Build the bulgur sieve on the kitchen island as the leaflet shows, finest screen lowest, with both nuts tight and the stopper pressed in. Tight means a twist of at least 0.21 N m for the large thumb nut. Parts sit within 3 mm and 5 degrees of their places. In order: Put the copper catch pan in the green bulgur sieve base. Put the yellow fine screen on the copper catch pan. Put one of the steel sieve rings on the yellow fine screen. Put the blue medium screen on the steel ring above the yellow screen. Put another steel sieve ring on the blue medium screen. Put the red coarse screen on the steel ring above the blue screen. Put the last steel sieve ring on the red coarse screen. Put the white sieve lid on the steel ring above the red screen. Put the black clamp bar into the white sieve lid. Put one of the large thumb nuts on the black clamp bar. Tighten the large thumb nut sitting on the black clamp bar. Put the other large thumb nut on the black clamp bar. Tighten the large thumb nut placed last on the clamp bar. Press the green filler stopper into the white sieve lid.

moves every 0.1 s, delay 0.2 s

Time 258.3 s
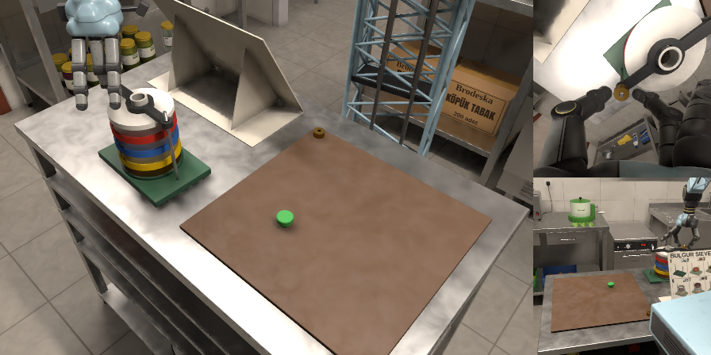C544 R419630461501600501505501400034t500470676i530622660m500528678r470625656e502499514

hold
Rt500504500i500503497m500497500
Rt500506500m500494500
Rt500506500
Rt500506500m500494500
Rt500500499m500494499
Rt500503499m500498499r500499501
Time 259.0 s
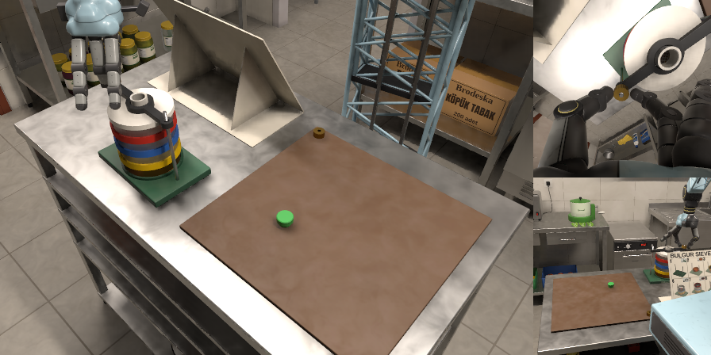C544 R419630461501600501505500400026t500474677i530621660m500523678r470625656e502499514

Rt500506498i500502498m500494498r500497502
Rt500510497i500499501m500490496r500493506
Rt500512496i500494504m500487495r500493506
Ri500492506r500492506
Rt500510497i500492506r500492506
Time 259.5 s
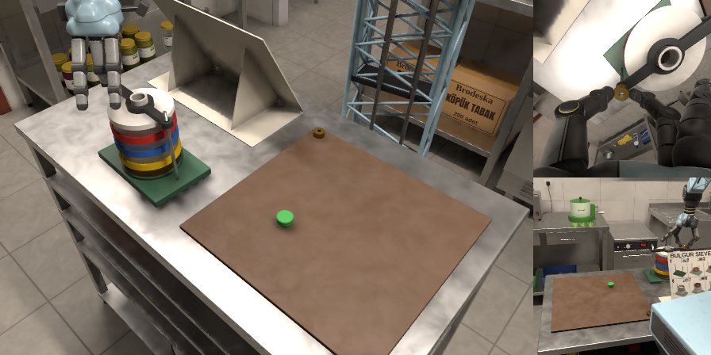C544 R419630461501600501505500400022t500475676i530619662m500521678r470621660e502499514

Ri500492505r500492506
Ri500492505r500492505
Ri500493505r500492505
R500499500500506500500i500492505r500492505
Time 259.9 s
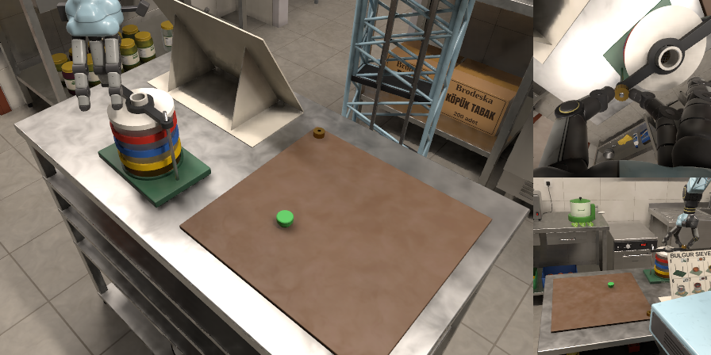C544 R419630461501600501505500400022t500476676i530609669m500521678r470612667e502499514

R500499500500515500500i500495503r500492505
R500499500500526500500i500501499r500492504
R500499500500535500500i500501499r500494503
R500500500500544500500i500499500r500495502
